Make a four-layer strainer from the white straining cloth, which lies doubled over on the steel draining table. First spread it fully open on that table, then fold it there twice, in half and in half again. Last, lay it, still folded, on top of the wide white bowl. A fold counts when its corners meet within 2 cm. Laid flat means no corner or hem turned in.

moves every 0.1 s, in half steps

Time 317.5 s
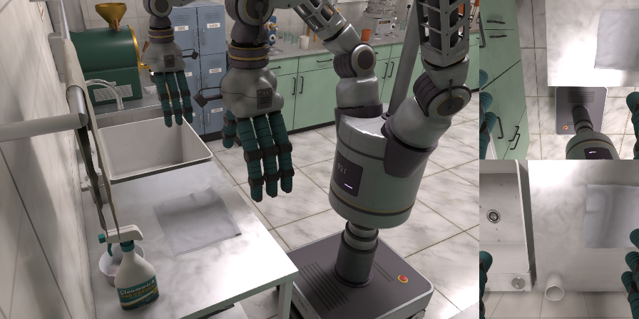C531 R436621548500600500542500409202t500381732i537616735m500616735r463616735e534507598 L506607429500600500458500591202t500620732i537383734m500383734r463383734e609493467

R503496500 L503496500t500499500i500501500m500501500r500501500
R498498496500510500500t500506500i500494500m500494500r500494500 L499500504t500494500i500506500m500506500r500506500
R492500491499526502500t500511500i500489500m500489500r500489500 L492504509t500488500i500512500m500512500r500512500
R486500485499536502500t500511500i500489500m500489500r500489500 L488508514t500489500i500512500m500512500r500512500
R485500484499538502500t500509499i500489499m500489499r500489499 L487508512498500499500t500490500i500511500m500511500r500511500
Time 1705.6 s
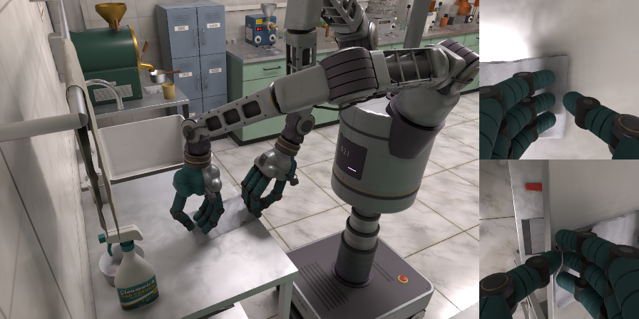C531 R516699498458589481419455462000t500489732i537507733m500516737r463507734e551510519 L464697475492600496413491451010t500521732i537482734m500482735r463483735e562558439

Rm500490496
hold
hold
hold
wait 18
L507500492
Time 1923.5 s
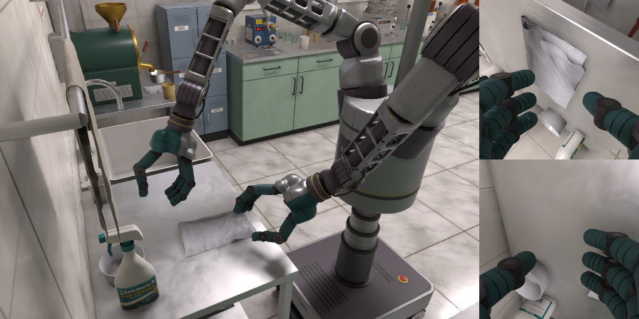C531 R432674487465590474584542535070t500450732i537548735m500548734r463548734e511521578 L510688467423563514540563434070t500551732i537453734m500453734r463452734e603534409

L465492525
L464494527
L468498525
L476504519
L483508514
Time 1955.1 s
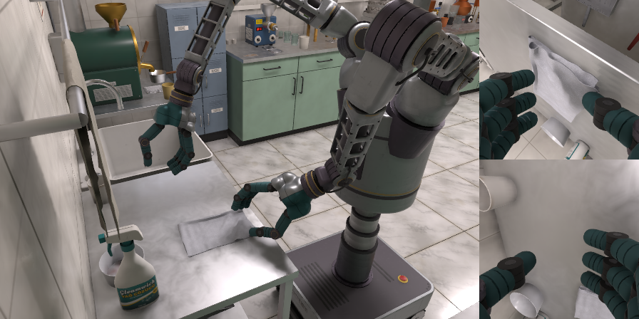C531 R427669527466590474584542535070t500450732i537548735m500548734r463548734e514513608 L509693477424563514540563434070t500550732i537452734m500452734r463452734e582534425

L512498505
L509498502
hold
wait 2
L504498498
L507496498
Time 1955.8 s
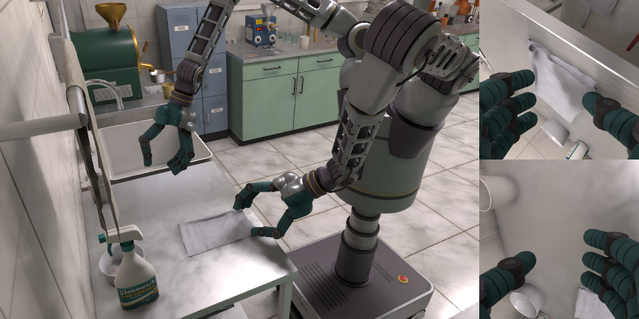C531 R427669527466590474584542535070t500450732i537548735m500548734r463548734e514513608 L511694477424563514540563434070t500550732i537452734m500452734r463452734e582535425

L508496499
L509498502
L510500504
L510498504
L507498504
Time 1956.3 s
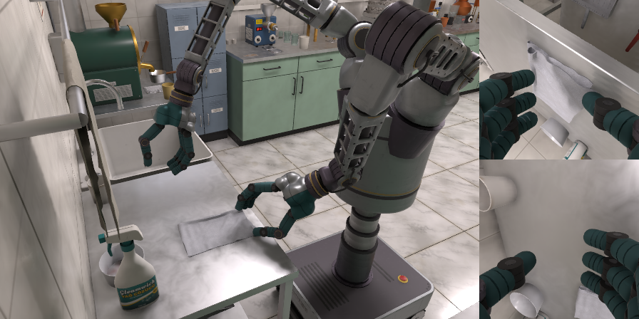C531 R427669527466590474584542535070t500450732i537548735m500548734r463548734e514513608 L513694478424563514540563434070t500550732i537452734m500452734r463452734e582535424

L506498502
hold
hold
hold
L502494501
L503490500
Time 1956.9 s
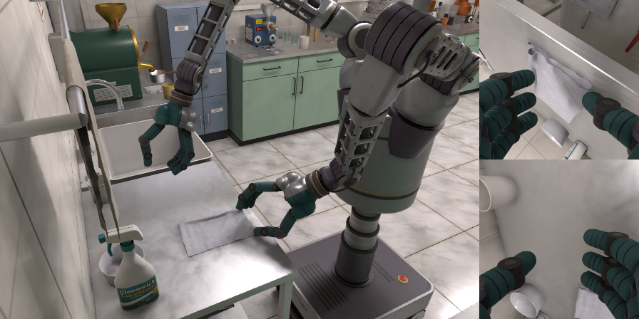C531 R427669527466590474584542535070t500450732i537548735m500548734r463548734e514513608 L513694478424563514540563434070t500550732i537452734m500452734r463452734e582535424

L503484500
L501482498
L501480496
L499478492
L496480483
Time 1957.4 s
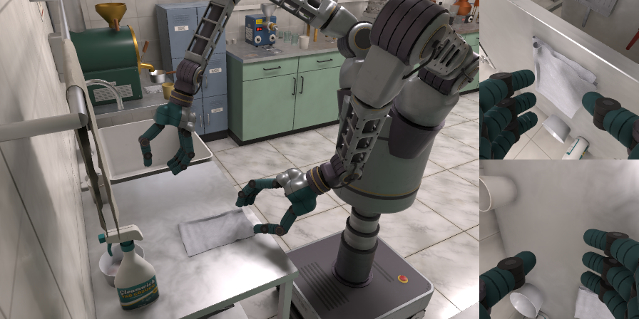C531 R427669527466590474584542535070t500450732i537548735m500548734r463548734e514513608 L513689477424563514540563433070t500550732i537452734m500452734r463452734e584531425

L491482477
L492488469
L493490468
L498494472
L502496483
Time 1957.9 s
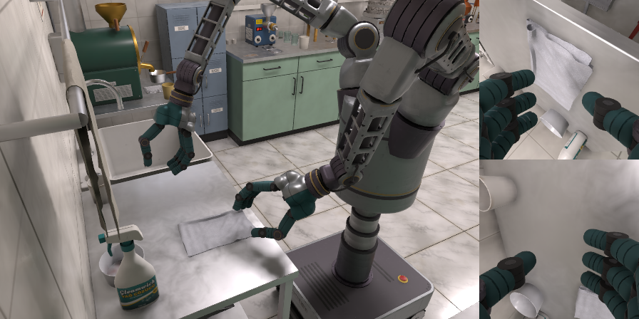C531 R427669527466590474584542535070t500450732i537548735m500548734r463548734e514513608 L511688469424563514540563434070t500550732i537452734m500452734r463452734e589527423

L504496493
L503496497499500502500
hold
hold
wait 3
L500496503
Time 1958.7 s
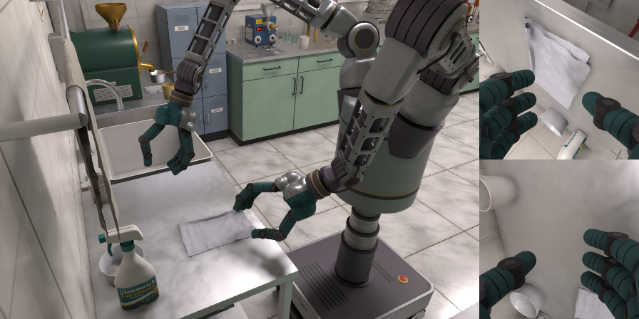C531 R427669527466590474584542535070t500450732i537548735m500548734r463548734e514513608 L511687469423563514540563433070t500550732i537452734m500452734r463452734e589527422

hold
hold
hold
R517502456 L507498504
R531506416 L512498508
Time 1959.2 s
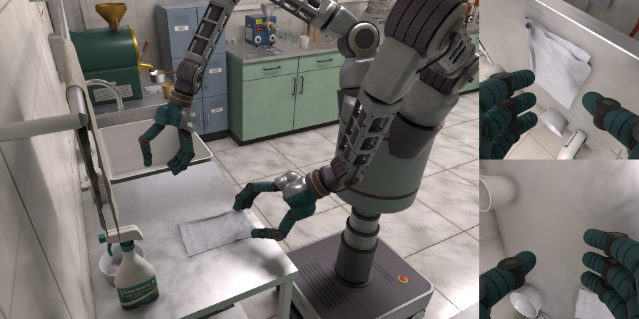C531 R428669524466590473584542535070t500450732i537548735m500548734r463548734e514513606 L511687469423563514540563433070t500550732i537452734m500452734r463452734e589527422

R540508389 L513498506
R539506394 L513498506
R541508395 L512496510
R539508397 L511496512
R539510397 L509496511
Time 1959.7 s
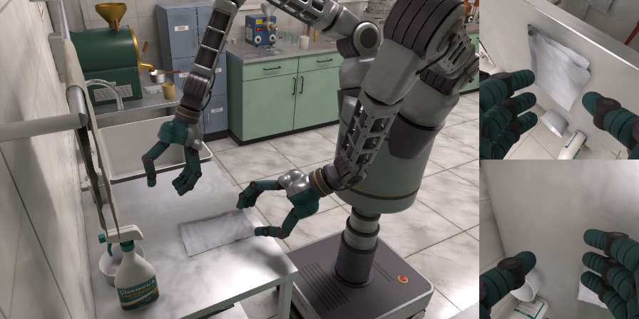C531 R438672496466590474584542535070t500450732i537548735m500548734r463548734e514514583 L514687471423563514540563433070t500550732i537452734m500452734r463452734e588527422

R538512398e508520406 L511498512
R538512398 L509498514
R540512399 L509498514
R537512402 L507496514
R536514407 L507496514
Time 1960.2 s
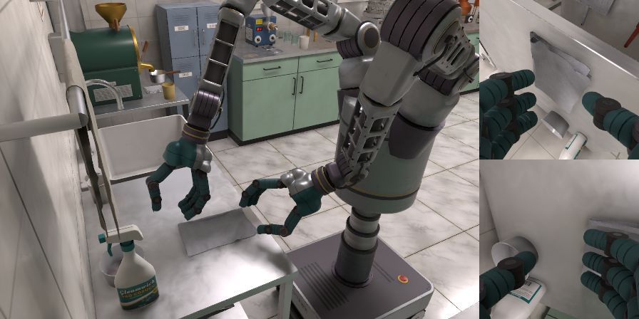C531 R447677469466591475584541535070t500450732i537548735m500548734r463548734e516520561 L516688474423563514540563433070t500550732i537452734m500452734r463452734e587528423

R533516413 L505496515
R530516423 L505498515
R526514433 L504498514
R524514442 L502496513
R519516453 L501496514
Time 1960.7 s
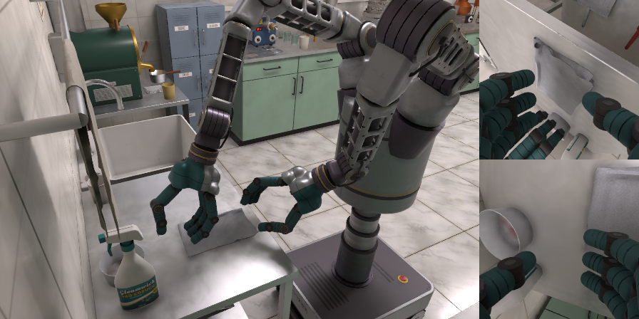C531 R454682449466591475584541535070t500450732i537548735m500548734r463548734e519528546 L517688477423563514539563433070t500550732i537452734m500452734r463452734e585529424

R518516460 L501498514
R512516474 L498500514
R511516481 L497500513
R509516487 L495502515
R509520489 L494504516
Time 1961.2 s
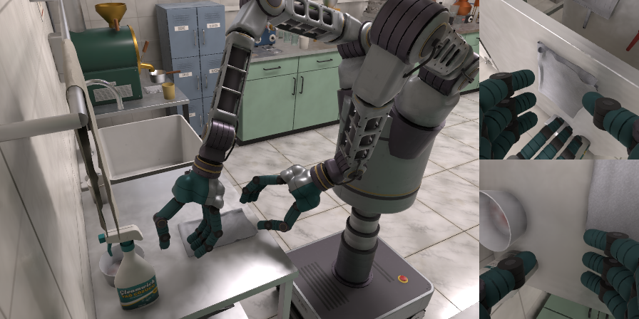C531 R457687441466590475584542535070t500450732i537548735m500548734r463548734e520533539 L516688480423563514540563433070t500550732i537452734m500452734r463452734e583530426

R507520492 L491506516
R505518494 L493508515
R503516497 L495508512
R503512500 L496506507
R502508501 L496506505
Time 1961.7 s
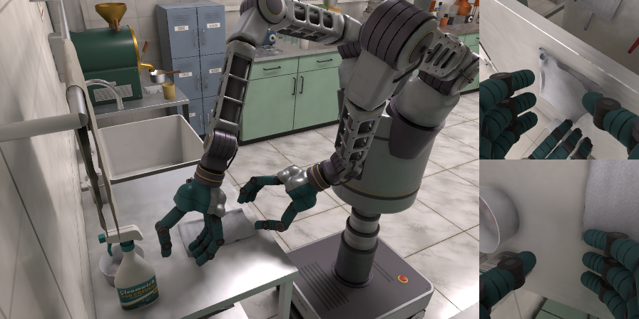C531 R458693439466590474584542535070t500450732i537548735m500548734r463548734e520537536 L514691483423563514540563433070t500550732i537452734m500452734r463452734e580534427

R503506503 L496506505
R503506503 L497506503
R503504503
R502504504 L500500503
R502502504
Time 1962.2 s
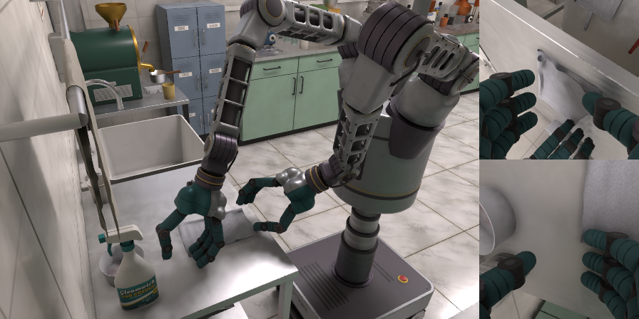C531 R458695439466590474584542535070t500450732i537547734m500548734r463548734e520539535 L513693483423563514539563433070t500550732i537452734m500452734r463452734e579535427

hold
R500500503
R500500503
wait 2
Ri500503501
L500498503
Ri500504501 L502502504
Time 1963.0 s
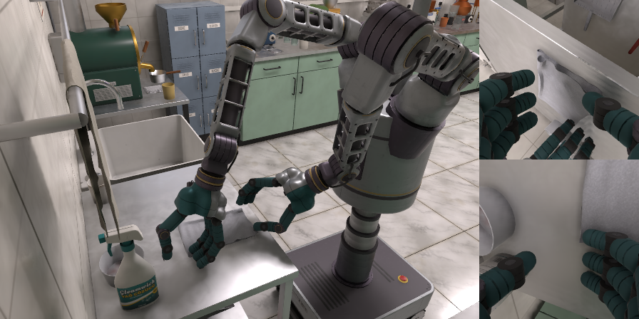C531 R458696439466590475584542535070t500450732i537546734m500548734r463548734e520539535 L513693483423563514539563433070t500550732i537452734m500452734r463452734e579535427

L502504504
L503504503
L502504501
Ri500505501
R500500503 L500500503
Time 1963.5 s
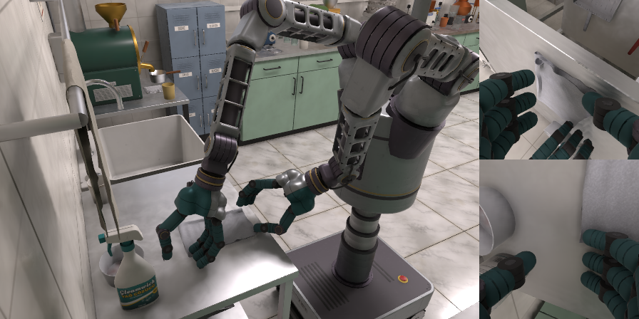C531 R458696439466590475584542535070t500450732i537547734m500548734r463548734e520539535 L513695483423563514539563433069t500550731i537452734m500452734r463452734e578537427

hold
hold
Ri500505502
Ri500506502 Lt500502501
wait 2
L499500502
Ri500506501 L496500502t500503501
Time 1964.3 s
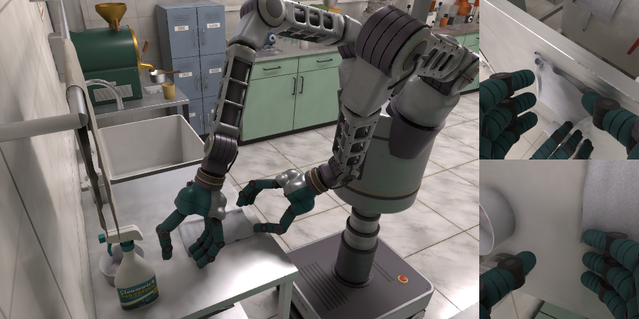C531 R458695439466590475584542535070t500450732i537547735m500548734r463548734e520539535 L513695483423563514540563433068t500549732i537452734m500452734r463452734e578537427

L494498500
L494498500
Ri500507501 L493500499
L493500499t500504500
hold
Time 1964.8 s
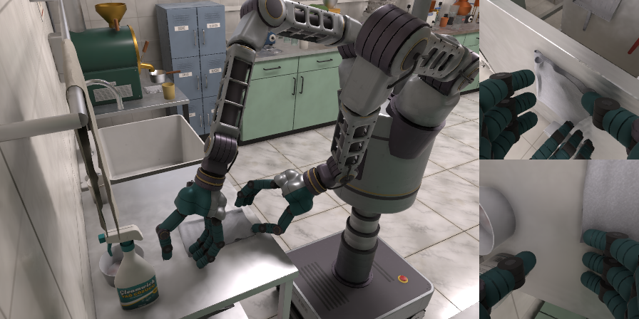C531 R458695438466590475584542535070t500450732i537547734m500548734r463548734e520539535 L512695483424563514540563433068t500549732i537452734m500452734r463452734e578537428

L496498499
Lt500505501
L497498500
hold
L499500502
hold
Lt500505501
Ri500507502
L497500500
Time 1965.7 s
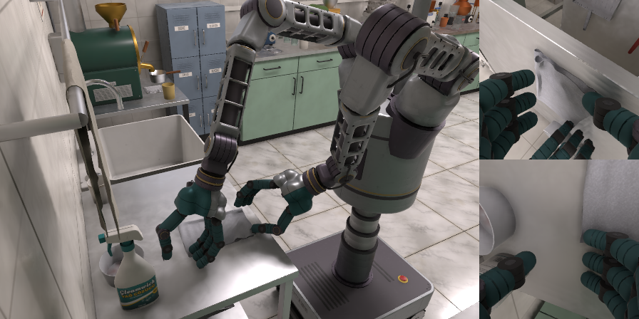C531 R458695438466590475584542536070t500450732i537547735m500548734r463548734e520539535 L511695482424563514540563433069t500550732i537452734m500452734r463452734e578536428

Ri500508502 L496500499
L494500500
L494500500
hold
hold
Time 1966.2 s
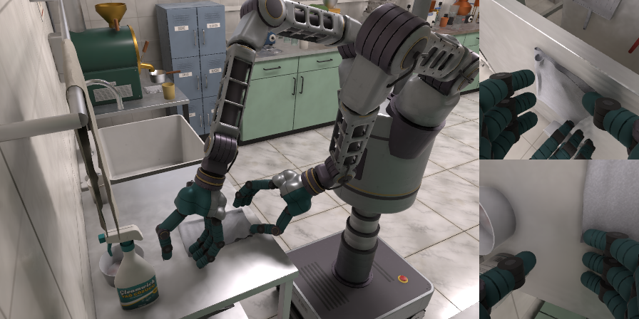C531 R458695438466590475584542536070t500450732i537548735m500548734r463548734e520539535 L510694482424563514540563433070t500550732i537452734m500452734r463452734e578536428

Ri500508501
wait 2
L500496503t500506502
L500492503e508502491
L502488501e509498492
L503486500
L503482500t500500499
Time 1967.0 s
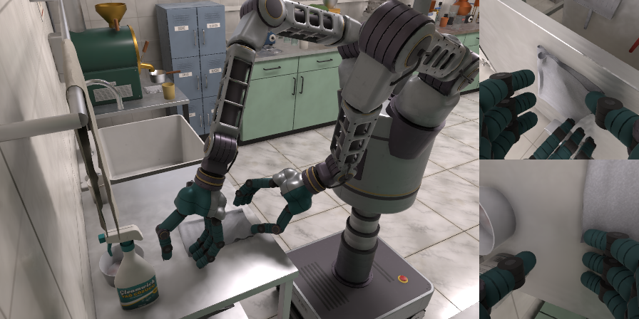C531 R458695438466590475584542536070t500450732i537548734m500548734r463548734e520539535 L511692482423563514540563433075t500555734i537452734m500452734r463452734e579535427

L501480498t500496499
L495482493
L491484489
Ri500507501 L486490485t500498499
L486494485
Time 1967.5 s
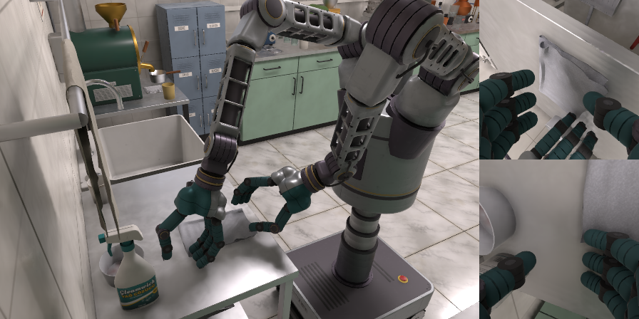C531 R458695438466590475584542536070t500450732i537548734m500548734r463548734e520539535 L509689479423563514540563433071t500551732i537452734m500452734r463452734e582531427

L486494488
L491496495
L494496500
hold
L500496503
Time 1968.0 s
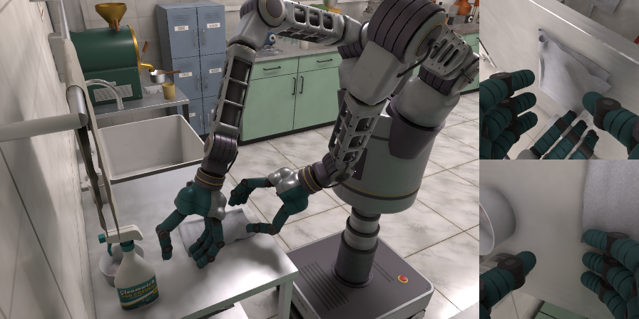C531 R458695438466590475584542536070t500450732i537548734m500548734r463548734e520539535 L507689477423563514539563433070t500551732i537452734m500452734r463452734e582530427

Ri500506502
L502498501
L500502497
L498506490
L498510490
L500512494
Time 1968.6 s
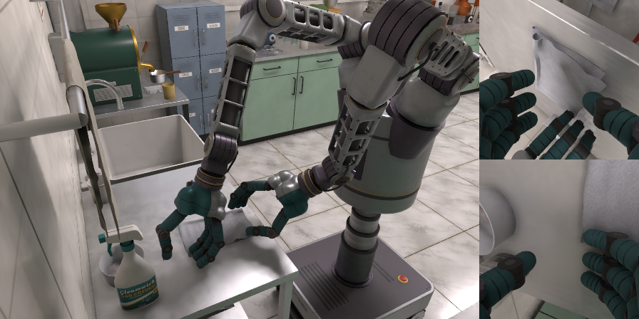C531 R458695439466590475584542536070t500450732i537548735m500548734r463548734e520539535 L506691475423563514539563433070t500551732i537452734m500452734r463452734e583531426

L500512500
L500510503
L500508503
L502504501
L502500501
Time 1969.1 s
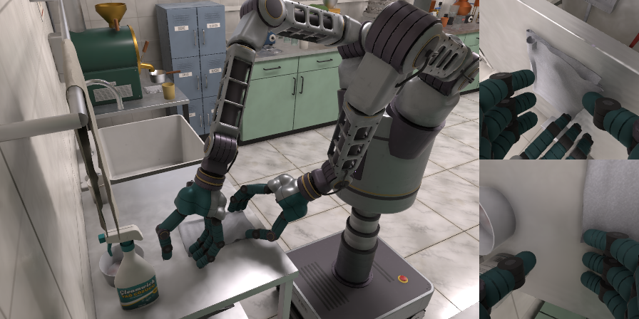C531 R458695439466590475584542536070t500450732i537548735m500548734r463548734e520539535 L506694475423563514539563433069t500550732i537452734m500452734r463452734e581535425

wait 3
L500498503
Lt500501501
hold
Ri500507501
hold
L502498504
L503498505t500502500
L503498505
